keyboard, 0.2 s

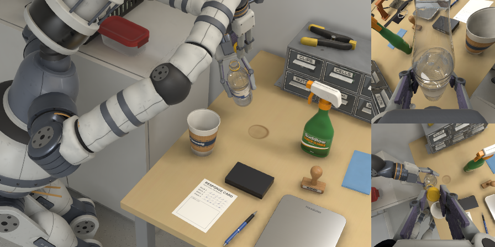R 150 868 1260, 16 93 34, 61 18 -77, 30. L 174 1066 1332, 34 74 -59, -94 30 -16, 57. Camera 1186, 1 67 74, 100 -2 0

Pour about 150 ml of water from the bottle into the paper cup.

R> d2 r4 s3 x9 L> a2 f1 s1 i5 e2 l3 x9
